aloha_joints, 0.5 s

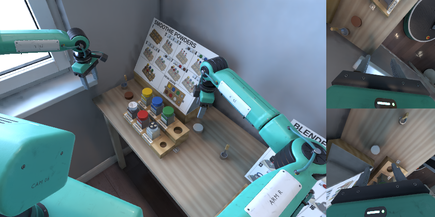R joints 89 34 -85 86 -88 92 -56, 656 -167 979, -2 7 -100, -95 -30 0, 65. L joints 118 49 -124 96 -73 76 130, 615 329 991, 0 0 -100, -100 -1 0, 62. Torso joints 605. Base. Camera 64 -219 1624, 62 22 -75, 36 -93 2
[2.053, 0.861, -2.162, 1.671, -1.279, 1.330, 2.269, 0.56, 1.549, 0.602, -1.477, 1.506, -1.535, 1.603, -0.972, 0.59, 0.605, 0.000, 0.000, 0.000]

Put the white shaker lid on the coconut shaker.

[2.053, 0.862, -2.163, 1.672, -1.280, 1.330, 2.269, 0.56, 1.428, 0.618, -1.496, 1.393, -1.583, 1.478, -1.017, 0.56, 0.605, 0.000, 0.000, 0.000]
